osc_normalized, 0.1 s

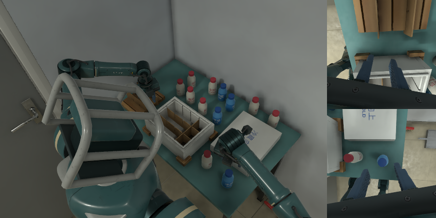R 408 -134 993, 25 7 -97, 27 -96 0, 52. L 433 374 908, 1 0 -100, 96 -27 1, 34. Base. Camera -46 -377 1883, 39 52 -76, 73 -68 -9

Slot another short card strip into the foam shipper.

[0.000, 0.000, 0.000, 0.000, 0.000, 0.000, 0.05, -0.012, 0.106, -0.014, -0.008, 0.001, 0.138, 0.39, 0.000, 0.000, 0.000]
